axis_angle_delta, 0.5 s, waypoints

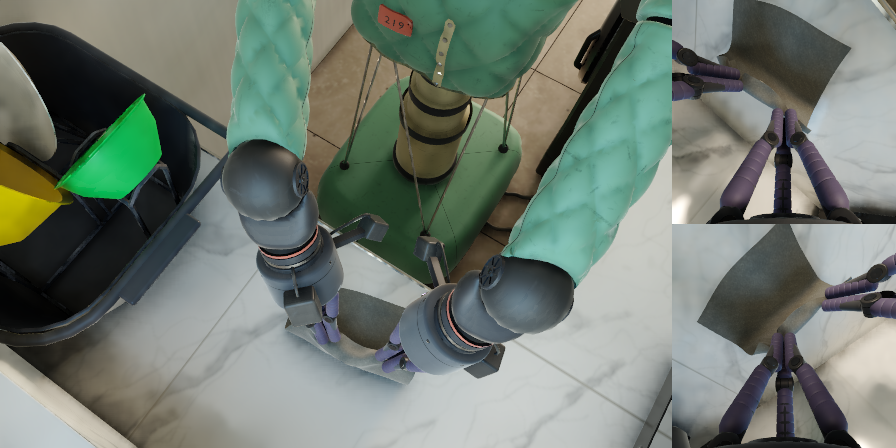R 710 183 1022, 17 39 -91, -22 91 35, 3. L 695 261 1021, 28 -32 -91, -86 33 -39, 4. Camera 861 302 1787, -32 -23 -92, -56 83 -1

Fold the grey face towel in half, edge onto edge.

right position: -2.5 -2.4 -1.0; rotation: -0.10 0.59 0.80 9.7; gripper: 0.0
left position: -3.6 -2.6 -1.0; rotation: -0.15 0.58 0.80 9.7; gripper: 0.6
